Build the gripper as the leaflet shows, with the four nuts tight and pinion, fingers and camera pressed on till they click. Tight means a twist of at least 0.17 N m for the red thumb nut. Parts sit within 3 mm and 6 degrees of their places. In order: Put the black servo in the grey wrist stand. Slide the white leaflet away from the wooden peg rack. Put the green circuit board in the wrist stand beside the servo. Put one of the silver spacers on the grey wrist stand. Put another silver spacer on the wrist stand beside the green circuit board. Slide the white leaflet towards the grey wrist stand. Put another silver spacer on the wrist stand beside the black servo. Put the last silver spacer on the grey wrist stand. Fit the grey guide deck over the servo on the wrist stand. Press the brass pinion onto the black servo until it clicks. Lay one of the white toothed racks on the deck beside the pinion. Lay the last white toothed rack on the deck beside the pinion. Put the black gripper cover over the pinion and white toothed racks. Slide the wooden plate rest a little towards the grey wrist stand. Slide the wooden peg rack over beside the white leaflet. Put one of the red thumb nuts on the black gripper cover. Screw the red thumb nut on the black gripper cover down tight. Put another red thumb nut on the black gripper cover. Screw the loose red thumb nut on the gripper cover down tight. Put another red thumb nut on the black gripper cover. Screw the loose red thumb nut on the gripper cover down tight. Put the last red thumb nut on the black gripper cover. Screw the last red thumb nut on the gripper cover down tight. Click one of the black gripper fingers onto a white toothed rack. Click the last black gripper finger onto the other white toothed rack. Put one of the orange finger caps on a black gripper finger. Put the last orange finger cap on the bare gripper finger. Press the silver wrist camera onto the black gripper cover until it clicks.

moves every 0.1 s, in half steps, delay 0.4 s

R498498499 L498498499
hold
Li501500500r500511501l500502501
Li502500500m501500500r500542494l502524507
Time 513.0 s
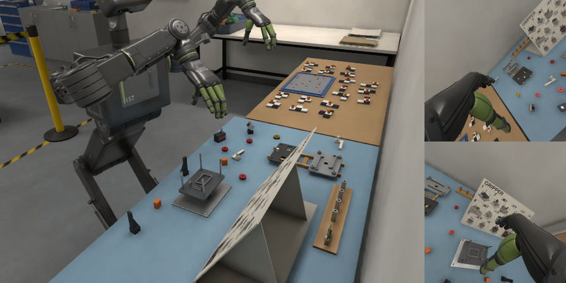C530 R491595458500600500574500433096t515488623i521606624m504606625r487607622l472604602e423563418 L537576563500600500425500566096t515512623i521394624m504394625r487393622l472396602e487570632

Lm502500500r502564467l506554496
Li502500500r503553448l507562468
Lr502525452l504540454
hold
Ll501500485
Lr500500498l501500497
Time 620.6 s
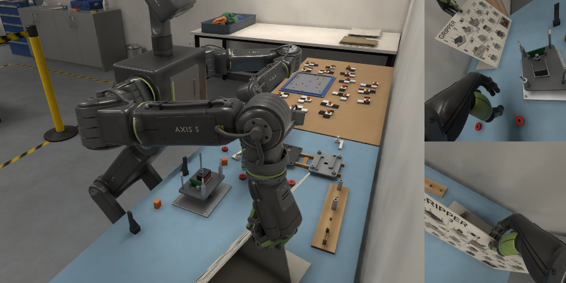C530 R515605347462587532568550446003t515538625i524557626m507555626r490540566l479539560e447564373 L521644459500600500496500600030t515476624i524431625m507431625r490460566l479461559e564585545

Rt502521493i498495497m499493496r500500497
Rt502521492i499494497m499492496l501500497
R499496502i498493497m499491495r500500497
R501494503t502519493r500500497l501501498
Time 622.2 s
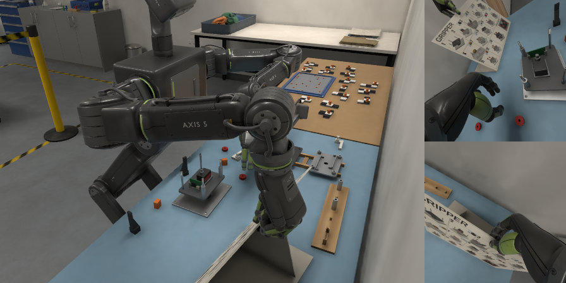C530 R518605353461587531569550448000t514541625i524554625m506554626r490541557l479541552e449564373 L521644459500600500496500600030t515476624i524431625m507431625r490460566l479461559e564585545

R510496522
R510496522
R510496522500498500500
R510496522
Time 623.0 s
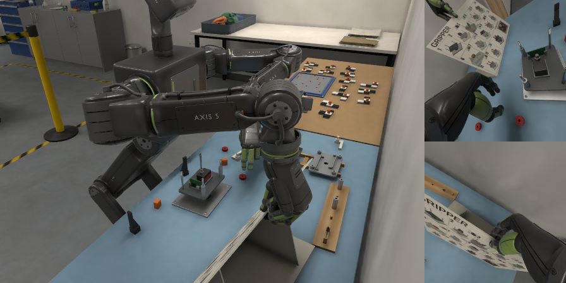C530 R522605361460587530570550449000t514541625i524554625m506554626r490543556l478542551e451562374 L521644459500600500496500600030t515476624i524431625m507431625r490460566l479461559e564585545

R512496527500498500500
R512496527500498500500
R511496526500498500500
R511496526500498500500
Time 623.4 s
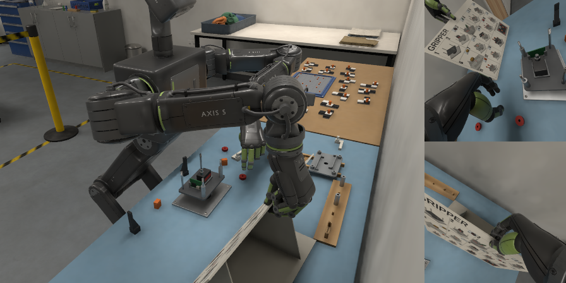C530 R525605365460587530571550451000t514541625i524554625m506554626r490543556l478542551e452562374 L521644459500600500496500600030t515476624i524431625m507431625r490460566l479461559e564585545

R513496525500496500500
R513496525e515490507
R512496527500498500500
R512496527
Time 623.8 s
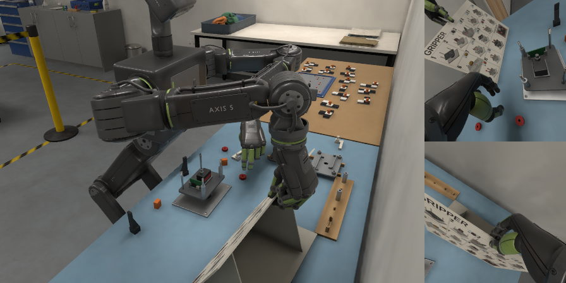C530 R528605371459587529572550452000t514541625i524554625m506554626r490543556l478542551e454562375 L521644459500600500496500600030t515476624i524431625m507431625r490460566l479461559e564585545

R511496526500498500500
R511496524
R511496524500498500500
R511496524t501517493i498493497m500489494
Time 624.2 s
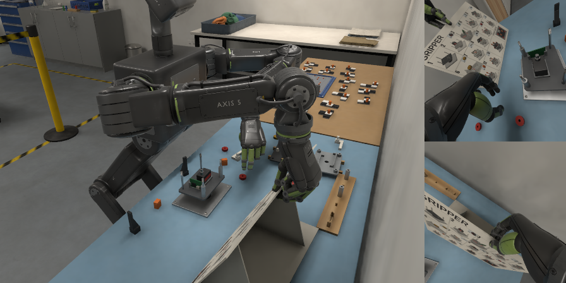C530 R531605376458586528573550453000t514541625i524554625m506554626r490543556l478542551e457560376 L521644459500600500496500600030t515476624i524431625m507431625r490460566l479461559e564585545

R511496524500498500500
R509496524500498500500
R510496522498498499500
R510496522498498499500
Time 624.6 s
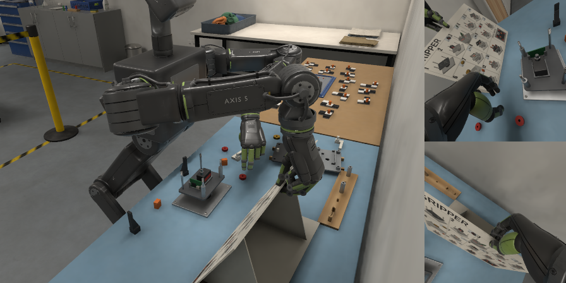C530 R533605380458586528574550454000t514541625i524554625m506554626r490543556l478542551e460560377 L521644459500600500496500600030t515476624i524431625m507431625r490460566l479461559e564585545

R510496522500498500500
R508496521500498500500
R509496519500498500500
R509496519500498500500
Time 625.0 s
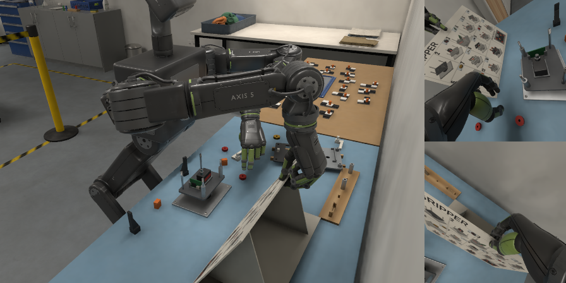C530 R536605385458587526574550455000t514541625i523554625m508553625r490543556l478542551e462559378 L521644459500600500496500600030t515476624i524431625m507431625r490460566l479461559e564585545

R507496517
R507496517500498500500
R507496517e510492509
R505496516
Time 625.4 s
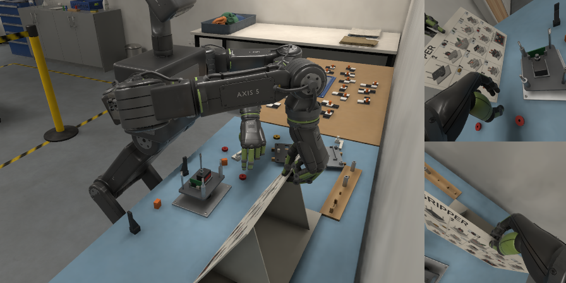C530 R538604389457587526575550457000t515541625i523554625m508553625r490543556l478542551e464559380 L521644459500600500496500600030t515476624i524431625m507431625r490460566l479461559e564585545

R505496516500498500500
R505498516
R506498514
R506498514
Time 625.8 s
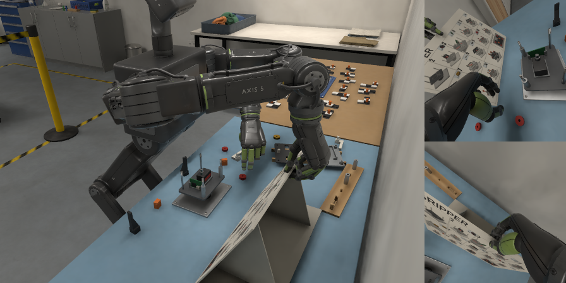C530 R539604392457587525575550457000t515541625i523554625m508553625r490543556l478542551e466558381 L521644459500600500496500600030t515476624i524431625m507431625r490460566l479461559e564585545

R503498509
R501500504
R499500504i499494498m497489494
hold
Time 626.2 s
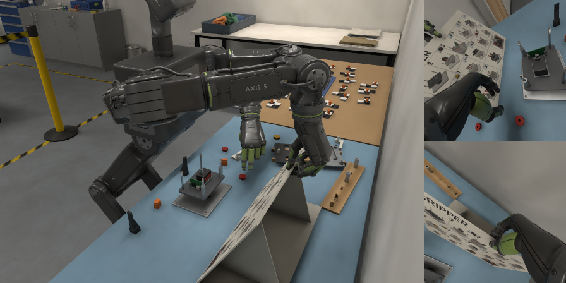C530 R541605395457586525576550458000t514540625i523554625m508553625r490543556l478542551e468558382 L521644459500600500496500600030t515476624i524431625m507431625r490460566l479461559e564585545

R497498501
hold
hold
L499498502
